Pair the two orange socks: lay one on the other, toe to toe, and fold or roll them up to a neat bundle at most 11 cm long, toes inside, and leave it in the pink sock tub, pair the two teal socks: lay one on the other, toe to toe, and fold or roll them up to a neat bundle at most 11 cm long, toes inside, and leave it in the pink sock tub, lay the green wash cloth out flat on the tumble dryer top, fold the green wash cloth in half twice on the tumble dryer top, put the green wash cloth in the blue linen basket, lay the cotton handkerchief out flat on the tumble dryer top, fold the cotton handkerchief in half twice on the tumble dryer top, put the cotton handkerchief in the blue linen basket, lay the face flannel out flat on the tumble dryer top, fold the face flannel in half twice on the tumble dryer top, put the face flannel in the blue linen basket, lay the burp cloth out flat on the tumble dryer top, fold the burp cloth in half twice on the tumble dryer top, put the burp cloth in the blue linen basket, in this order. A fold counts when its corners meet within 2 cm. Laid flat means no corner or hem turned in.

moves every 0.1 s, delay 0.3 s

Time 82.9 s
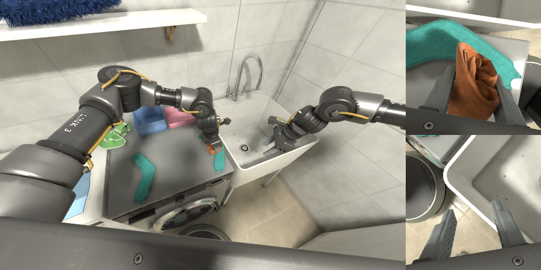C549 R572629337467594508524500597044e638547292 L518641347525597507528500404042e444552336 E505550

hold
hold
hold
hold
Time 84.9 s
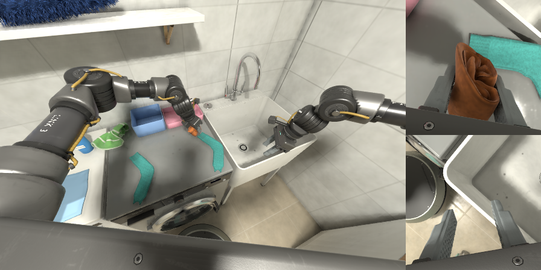C549 R572629337467594508524500597044e639547292 L491638379522594525575500434042e424552335 E505550

L478501530502488499500
L479500531503488499500
L479501531503488500500
L480501531502487500500e509501500
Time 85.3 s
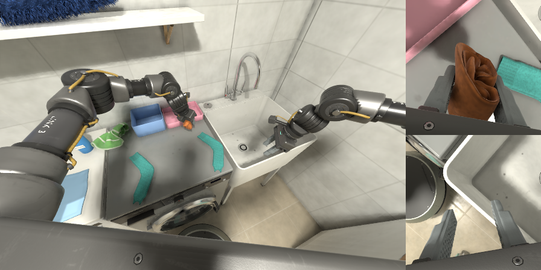C549 R572628337467594508524500597044e639547292 L482637391518593532588500452042e422554335 E505550

L481502531502486499500e513501501
L481502531503486499500e513506501
L483507528503489500500e516510501
L485512526502492500500
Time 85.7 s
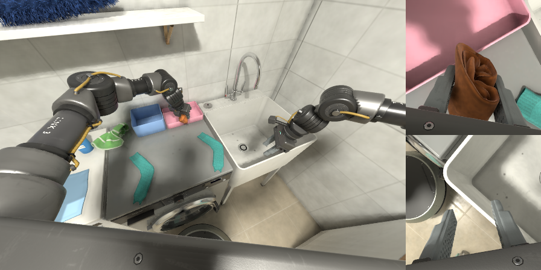C549 R572629337467594508524500597044e639547292 L473639404512592537595500469042e424556335 E505550

L488519522
L490527518
L494532513
L496532508
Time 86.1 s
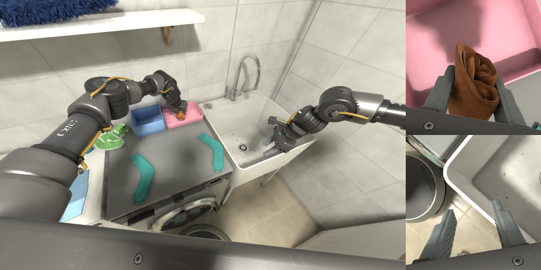C549 R572629337467594508524500597044e639547292 L466643416507591541599500483042e431560336 E505550

L498525504e536527492
L500515502e527520492
L501506501e515511495
hold
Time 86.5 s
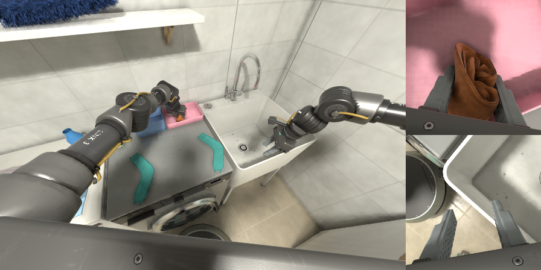C550 R572630337467594508524500597044e639547292 L463655420507591541599500483042e445571334 E505550

hold
L499501501500500500507
L500501501500500500515
L500501500e496499501
